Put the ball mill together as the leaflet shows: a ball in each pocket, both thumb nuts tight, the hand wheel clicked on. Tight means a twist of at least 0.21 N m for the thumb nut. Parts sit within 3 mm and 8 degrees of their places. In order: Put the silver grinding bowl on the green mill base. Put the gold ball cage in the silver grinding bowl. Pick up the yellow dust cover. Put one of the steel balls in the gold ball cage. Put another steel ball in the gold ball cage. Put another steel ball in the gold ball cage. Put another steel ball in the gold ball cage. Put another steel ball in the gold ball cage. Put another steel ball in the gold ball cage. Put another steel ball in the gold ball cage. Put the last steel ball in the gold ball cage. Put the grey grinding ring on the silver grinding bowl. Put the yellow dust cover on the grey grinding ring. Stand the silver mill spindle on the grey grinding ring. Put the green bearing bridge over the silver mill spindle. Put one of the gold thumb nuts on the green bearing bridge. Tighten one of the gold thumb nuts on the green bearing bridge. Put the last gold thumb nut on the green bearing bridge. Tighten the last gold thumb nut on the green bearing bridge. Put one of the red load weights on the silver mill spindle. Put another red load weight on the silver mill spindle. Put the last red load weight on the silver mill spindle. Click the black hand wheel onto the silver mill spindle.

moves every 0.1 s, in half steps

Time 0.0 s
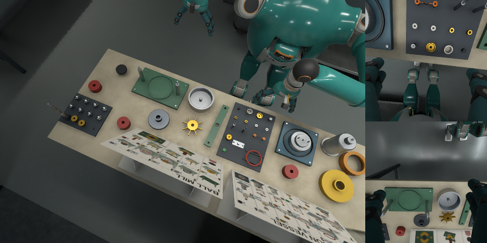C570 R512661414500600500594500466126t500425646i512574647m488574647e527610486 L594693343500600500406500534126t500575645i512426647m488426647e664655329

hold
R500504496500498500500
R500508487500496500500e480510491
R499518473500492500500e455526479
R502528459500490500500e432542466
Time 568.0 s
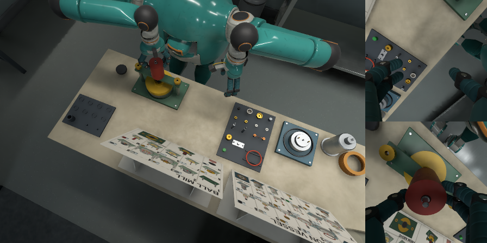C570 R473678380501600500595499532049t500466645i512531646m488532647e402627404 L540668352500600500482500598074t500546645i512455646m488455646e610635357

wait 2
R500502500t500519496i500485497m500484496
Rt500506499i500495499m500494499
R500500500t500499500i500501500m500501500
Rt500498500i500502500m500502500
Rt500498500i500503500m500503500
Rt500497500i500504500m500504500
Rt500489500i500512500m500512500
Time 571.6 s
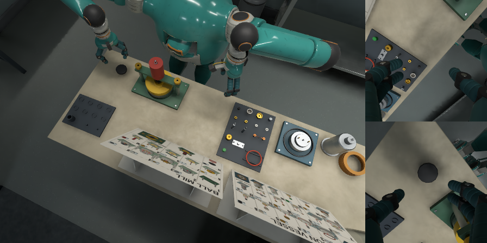C570 R421698404500600499590500543069t500456645i512542646m488543647e372642459 L540668352500600500482500598074t500546645i512455646m488455646e610635357

R498552508
R498544504
R499536502e492534494
R500530500e489550490
R500524500e490548493
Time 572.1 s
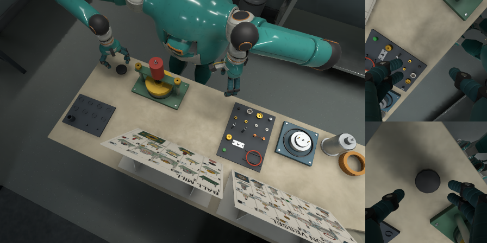C570 R421710405500600499590500543069t500456645i512542646m488543647e370649459 L540667352499600500482500598074t500546645i512455646m488455646e610634357

R500516500e495532496
R500506500e496516498
hold
hold
hold
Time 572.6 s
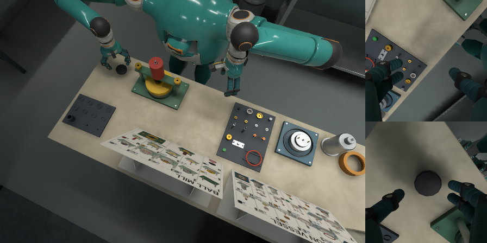C570 R421712405500600499590500543069t500456645i512542646m488543647e369654458 L540668352500600500482500598074t500546645i512455646m488455646e610634357

R502504501e496524494
R504508502e495552491
R505512503e497574483
R502512501e499582482
R502518501e503586484
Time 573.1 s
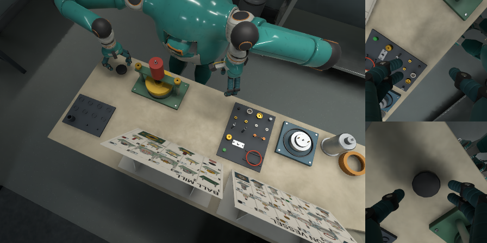C570 R422713405500600499590501543069t500456645i512542646m488543647e368667456 L540667352500600500482500598074t500546645i512455646m488455646e610635357

R502520501e507584485
R500514500e513578486
R501520503e517584486
R500518500e519574487
R500518500e518558491
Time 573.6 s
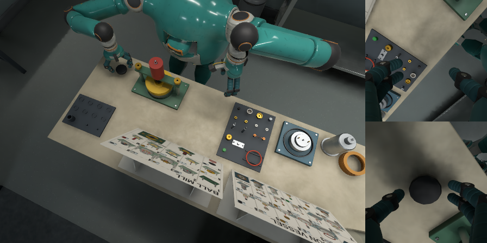C570 R422719405500600499590500543069t500456645i512542646m488543647e372689453 L540668352500600500482500598074t500546645i512455646m488455646e610635357

R500516500e511536496
R500512500e506518501
R500508500
R499506502
R499504502
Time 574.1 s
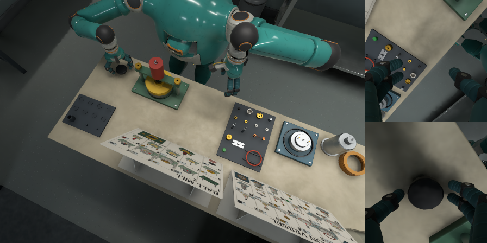C570 R422722406500600499590500543069t500456645i512542646m488543647e373695453 L540668352500600500482500598074t500546645i512455646m488455646e610635357

hold
hold
R502498496
Rt500504500i500496500m500496500e495486496
R500498496t500505500i500495500m500495500
Rt500505500i500495500
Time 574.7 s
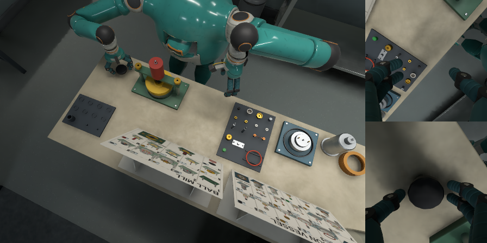C570 R422722405500600499590501543064t500459645i512540646m488540647e373693452 L540668352500600500482500598074t500546645i512455646m488455646e610635357

Rt500505500i500495500m500495500
Rt500505500i500495500m500495500
Rt500505500i500495500m500495500
Rt500505500i500495500m500495500
Rt500501500i500495500m500495500
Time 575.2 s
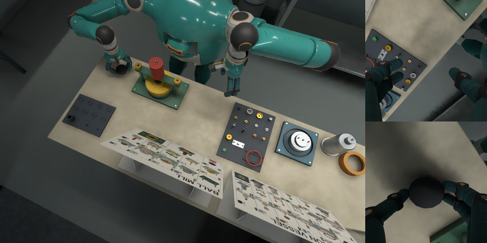C570 R422722405500600499590500543051t500465645i512534647m488533647e373693452 L540668352500600500482500598074t500546645i512455646m488455646e610635357

Rt500499500i500501500m500495500
Rt500505499i500497499m500497499
Rt500516497i500490498m500491498
Rt500525493i500482496m500484496
Rt500526492i500480496m500481495
Rt500526492i500479495m500480495
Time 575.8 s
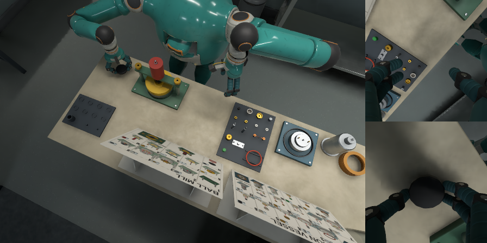C570 R422722405500600499590500543047t500468645i512533646m488532647e373693452 L540668352500600500482500598074t500546645i512455646m488455646e610635357

hold
hold
R502494501e497488501
R501488503e494476499
R500480500e490470498
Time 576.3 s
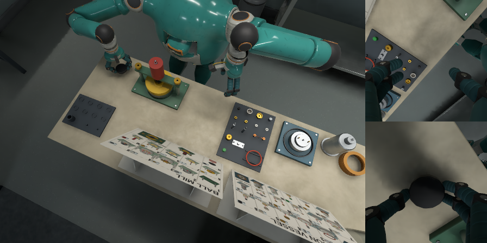C570 R422721405500600499590501543047t500468645i512533646m488531647e372690452 L540668352500600500482500598074t500546645i512455646m488455646e610635357

R500476500e491466496
R501468498e491454496
R498464499e490446498
R499458497e490440498
R500452496e492438494
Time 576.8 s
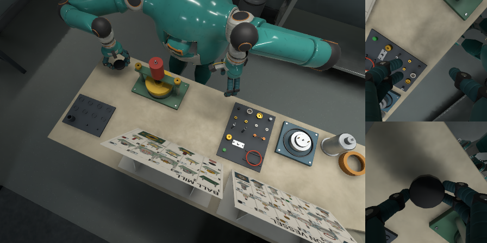C570 R422710405500600499590501543047t500468645i512533646m488531647e370678451 L540668352500600500482500598074t500546645i512455646m488455646e610635357

R502442490e494432489
R504438486e499432482
R506434478500502500500e503434475
R507434475e507440470
R509432471501502498500e508444468
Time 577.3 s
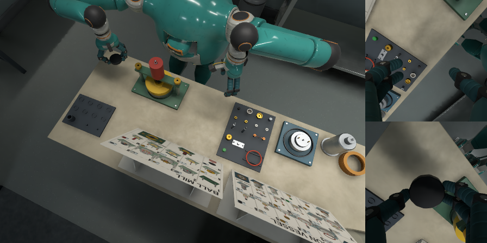C570 R424693399500600499591501542047t500468645i512533646m488531647e370660446 L540667352500600500482500598074t500546645i512455646m488455646e610635357

R509432471500502500500e513440468
R512432470500504500500e514446465
R517430468e518444462
R527442466500502500500e522448457 Le503496503
R535446463500504500500e528446454
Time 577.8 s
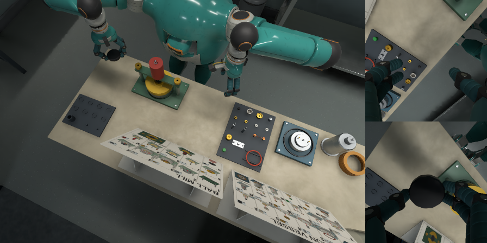C570 R428677392500600500592500540047t500468645i512533646m488531647e374645436 L540667352500600500482500598074t500546645i512455646m488455646e610634357

R544456463500506500500e531450453
R551460462e535446452
R554466464498504499500e537444458 Le502496501
R555470466498506499500e541452459
R555472468e543456460 Le499506497
